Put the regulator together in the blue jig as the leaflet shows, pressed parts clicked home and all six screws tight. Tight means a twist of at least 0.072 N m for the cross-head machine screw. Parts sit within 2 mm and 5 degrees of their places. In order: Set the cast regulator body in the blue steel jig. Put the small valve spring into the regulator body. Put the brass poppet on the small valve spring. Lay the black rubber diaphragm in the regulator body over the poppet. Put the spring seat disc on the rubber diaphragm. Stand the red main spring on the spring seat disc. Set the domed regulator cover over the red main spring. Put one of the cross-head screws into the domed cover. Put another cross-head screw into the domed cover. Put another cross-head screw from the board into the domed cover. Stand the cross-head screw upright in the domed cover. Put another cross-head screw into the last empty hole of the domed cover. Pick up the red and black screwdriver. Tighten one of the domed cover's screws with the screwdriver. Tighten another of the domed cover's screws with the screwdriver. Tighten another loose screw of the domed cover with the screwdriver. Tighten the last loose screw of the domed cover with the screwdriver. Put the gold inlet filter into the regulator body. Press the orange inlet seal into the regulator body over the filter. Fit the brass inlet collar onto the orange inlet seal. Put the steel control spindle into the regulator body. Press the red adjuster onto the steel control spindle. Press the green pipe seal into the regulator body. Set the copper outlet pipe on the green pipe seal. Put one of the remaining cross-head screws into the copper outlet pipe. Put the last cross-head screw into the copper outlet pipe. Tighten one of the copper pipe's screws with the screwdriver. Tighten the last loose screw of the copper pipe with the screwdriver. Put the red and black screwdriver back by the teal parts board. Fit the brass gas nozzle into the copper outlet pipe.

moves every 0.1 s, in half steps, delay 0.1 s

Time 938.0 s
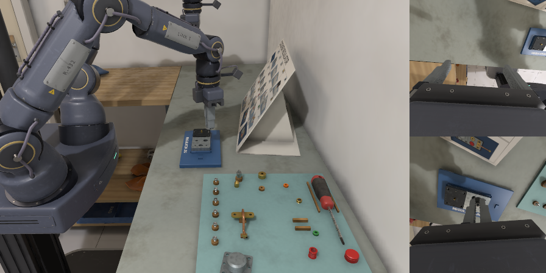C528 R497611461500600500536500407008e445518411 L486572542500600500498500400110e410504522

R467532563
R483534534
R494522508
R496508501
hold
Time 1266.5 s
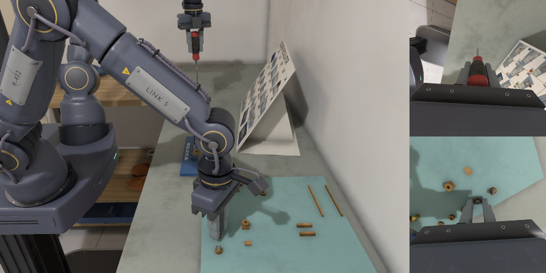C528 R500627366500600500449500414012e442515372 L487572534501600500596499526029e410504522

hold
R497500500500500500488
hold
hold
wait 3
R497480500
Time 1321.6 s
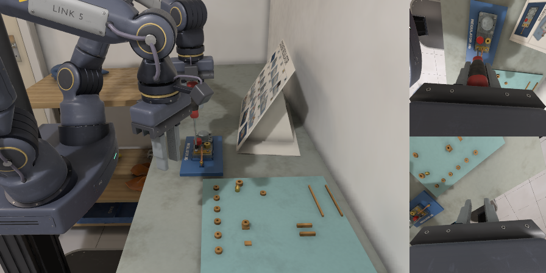C528 R478586369500600500449500414026e404500366 L487588441500600500600500503029e436508497

L497508503500500500500
hold
hold
L497504500500550500500e513510513
L496504501500600500500
L496502501500626500500
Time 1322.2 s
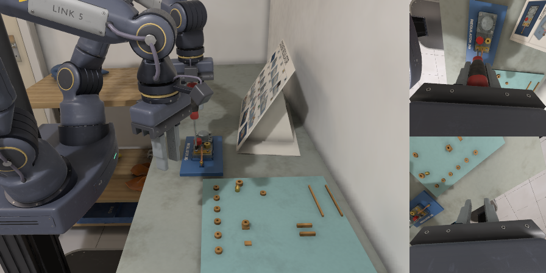C528 R478586369500600500449500414026e404501366 L487589441500600500598500481029e438509499

L496502504500626500500
L497502503500626500500e522518523
L497502503500628500500
L497502503500628500500
L497502503500628500500
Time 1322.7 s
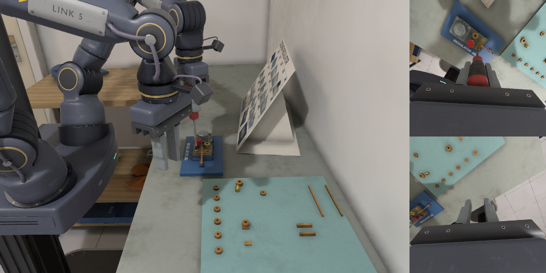C528 R478586369500600500449500414026e404500366 L487589442500600500537500407029e442512503

L499502504500628500500e522522523
L499502504500628500500
L499502504500628500500
L499502504500628500500e525528520
L500502503500626500500
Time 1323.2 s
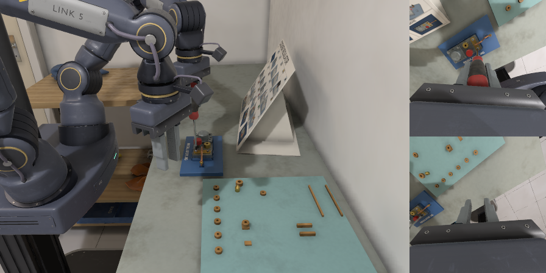C528 R478586369500600500449500414026e404500366 L487589442500600500432500426029e446517508

L500502503500628500500
L501502501500626500500e528532517
L501502501500628500500
L501502501500630500500
L500502500500630500500e527536513
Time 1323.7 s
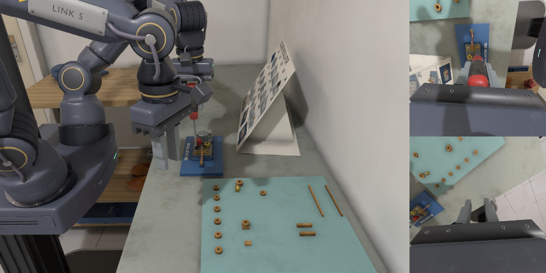C528 R478586369500600500449500414026e404500366 L487589443500600500404500527029e453524513

L500502500500628500500
L500502500500626500500
L500502500500626500500e527540510
L499502499500628500500
L499502499500628500500
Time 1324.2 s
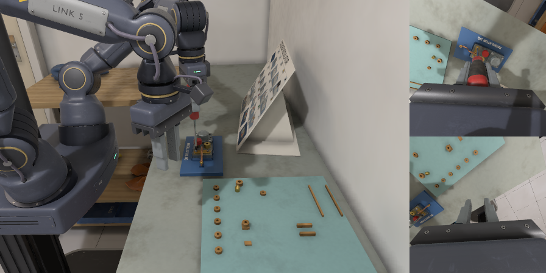C528 R478586369500600500449500414026e404500366 L488589442500600500483500599029e459533515

L497500500500620500500e521536504
L497496500500578500500
L499492501499526501500
L500490503499458501500
L499494504500408500500
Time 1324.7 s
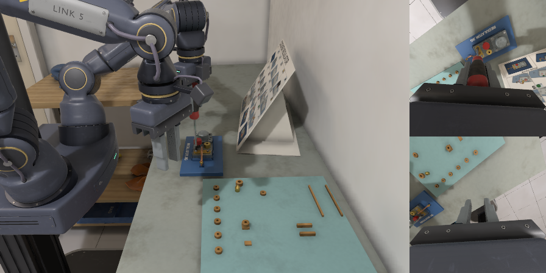C528 R478586369500600500449500414026e404500366 L488588442500600500555500583029e462538516

L497496503501382499500e480468497
L497498503500380500500
L497498503499380499500
L497498503500380500500e477468494
L496498501500380500500
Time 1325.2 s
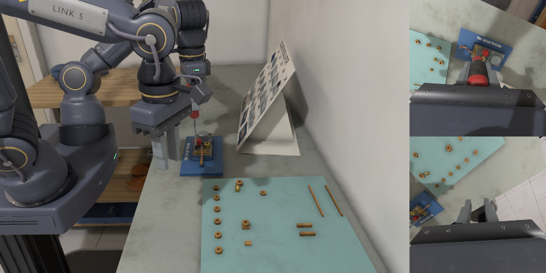C528 R478586369500600500449500414026e404500366 L488588442500600500468500595029e458531515

L496498501500380500500
L496498501500380500500e477472489
L496498501500380500500
L496498501500376500500
L494496500500378500500e479474487
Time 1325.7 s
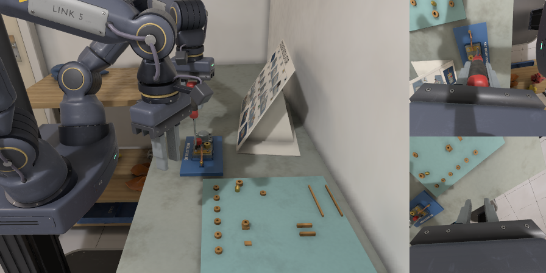C528 R478586369500600500449500414026e404501366 L487588443500600500400500506029e450521511

L494498500500380500500
L497500500500380500500
L497498500500380500500
L497498497499378499500e482480484
L499498499499380499500
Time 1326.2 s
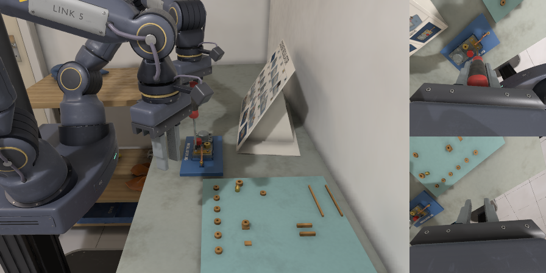C528 R478586369500600500449500414026e404500366 L487588442500600500438500422029e446516508

L499498499500378500500
L499498499500380500500
L499498499500380500500
L499498499499380499500e486488483
L500498500499388499500
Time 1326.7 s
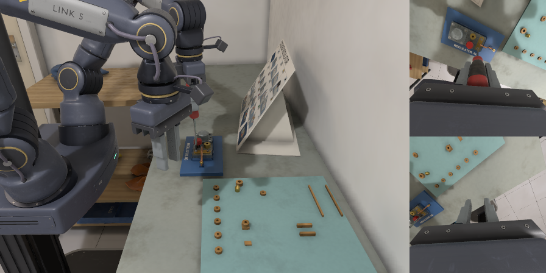C528 R478586369500600500449500414026e404500366 L487588442500600500548500412029e440511502

L499504501500424500500
L499508501500468500500
hold
hold
L497502503500548500500
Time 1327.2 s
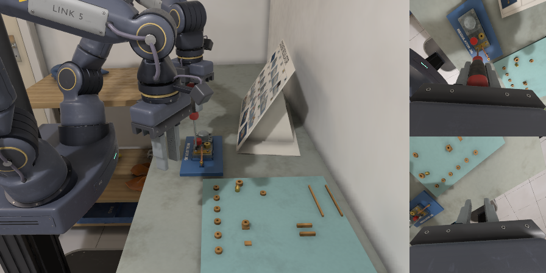C528 R478586369500600500449500414026e404500366 L487589441500600500581500441029e439510500

L497502503500596500500
L497502503500622500500e521518521
L497502503500622500500
L497502503500624500500
L497502503500622500500
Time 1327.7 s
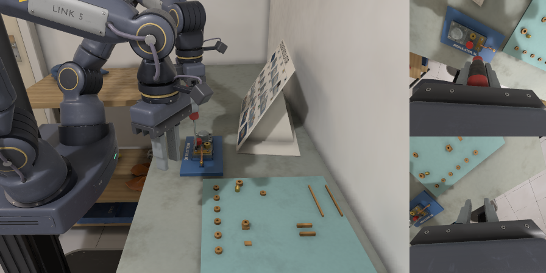C528 R478586369500600500449500414026e404500366 L487589442500600500509500400029e443514505

L497502503500622500500e522524523
L499502504500624500500
L499502504500624500500
L500502503500622500500
L500502503500620500500e527530519
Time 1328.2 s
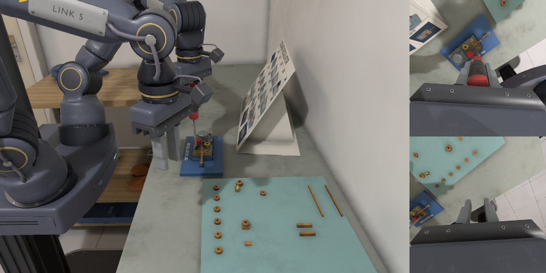C528 R478586369500600500449500414026e404501366 L487589442500600500423500436029e447518509

L500502503500624500500
L501502501500624500500
L501502501500624500500e528534514
L500502500500622500500
L500502500500620500500
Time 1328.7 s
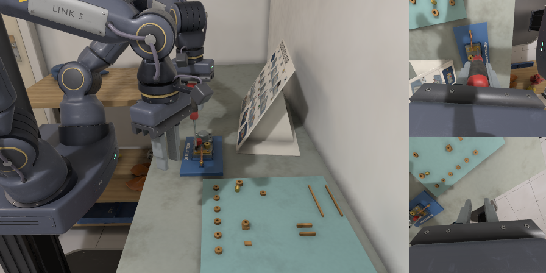C528 R478586369500600500449500414026e404500366 L487589442500600500407500537029e453525513

L500502500500622500500e527536510
L500502500500622500500
L500502500500622500500
L499502499500624500500e525538506
L499502499500620500500
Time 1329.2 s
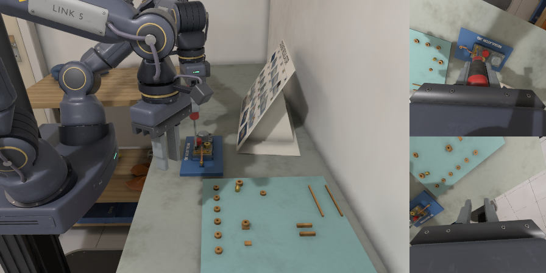C528 R478586369500600500449500414026e404500366 L488589442500600500487500599029e459533515

L497502500500616500500
L499496501500576500500
L499492501500524500500
L500490503500458500500e496494499
L497494503500410500500e487480498
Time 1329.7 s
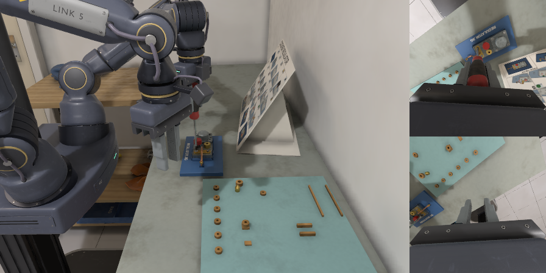C528 R478586369500600500449500414026e404500366 L488589442500600500557500582029e463538516

L497496503500386500500
L497498503500380500500
L497498503499380499500e479470496
L497498503499380499500
L496498501500378500500
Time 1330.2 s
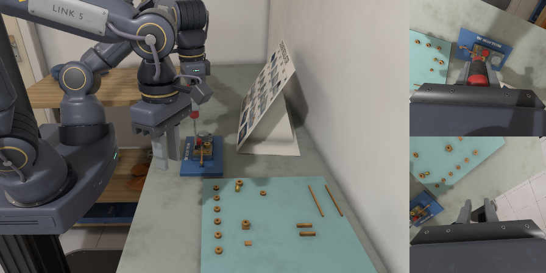C528 R478586369500600500449500414026e404500366 L488588442500600500468500595029e458531515

L496498501500380500500e479470490
L496498501500380500500
L496498501500380500500
L496498501500380500500
L496498499499380499500e479476487
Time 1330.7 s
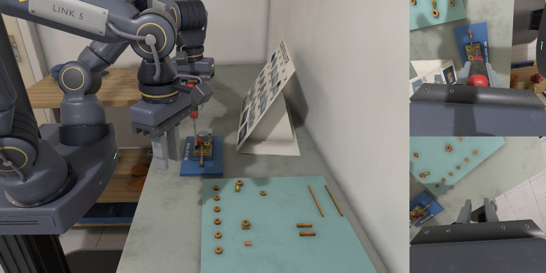C528 R478586369500600500449500414026e404500366 L487588443500600500401500517029e452523512

L496498499499380499500
L497498500500380500500
L497496500500380500500
L496498499500380500500e483482483
L496498499499380499500
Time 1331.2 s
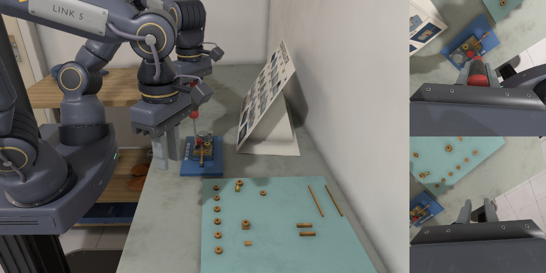C528 R478586369500600500449500414026e404500366 L487588442500600500438500422029e446516508

L499498499499378499500
L499498499500380500500
L499498499499378501500e487486482
L500498500499380499500
L501498501499386499500
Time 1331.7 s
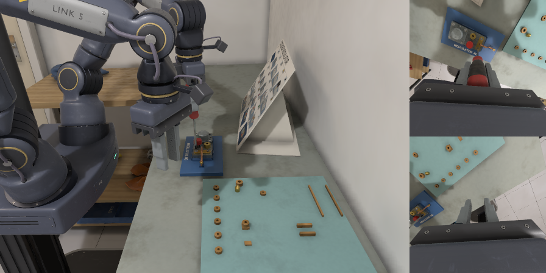C528 R478586369500600500449500414026e404500366 L487588442500600500548500412029e440511502

L499504499500426500500
L497508500500472500500
L499508501
hold
hold
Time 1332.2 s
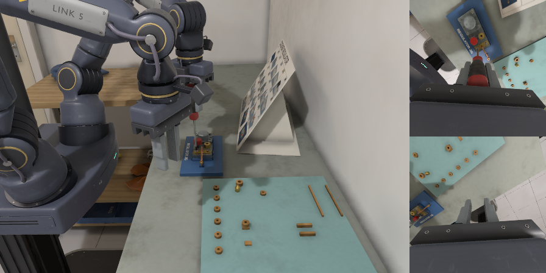C528 R478586369500600500449500414026e404500366 L487589441500600500581500441029e439510500

L497502503500548500500
L497502503500596500500e518516519
L497502503500622500500
L497502503500622500500
L497502503500622500500
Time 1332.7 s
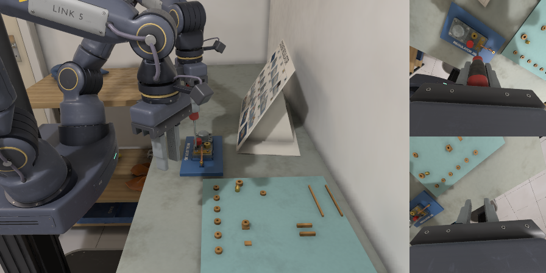C528 R478586369500600500449500414026e404500366 L487589442500600500531500405029e442512503

L497502503500624500500e522522523
L499502504500624500500
L499502504500624500500
L500502503500624500500e524526521
L500502503500622500500
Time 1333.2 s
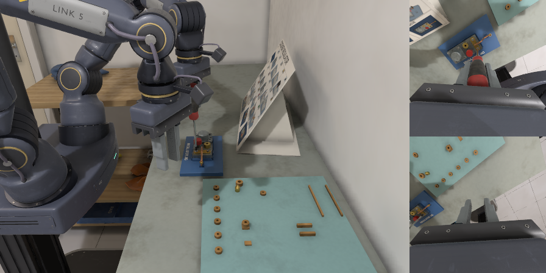C528 R478586369500600500449500414026e404500366 L487589442500600500431500428029e446517508

L500502503500622500500
L500502503500622500500
L501502501500624500500e528534517
L501502501500622500500
L501502501499622501500
